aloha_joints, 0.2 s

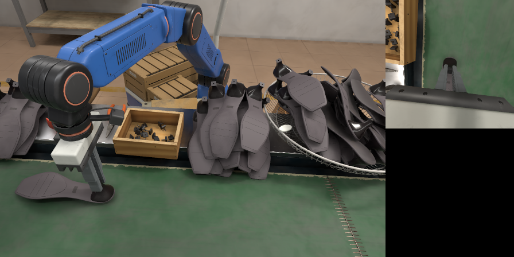R joints 65 42 47 2 91 -110, 655 -887 121, 2 2 -100, 70 -71 0, 14. Camera 1079 -984 633, -54 52 -66, 67 74 3
[1.141, 0.730, 0.825, 0.032, 1.595, -1.916, 0.11]

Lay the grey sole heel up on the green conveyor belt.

[1.141, 0.726, 0.842, 0.031, 1.580, -1.917, 0.00]
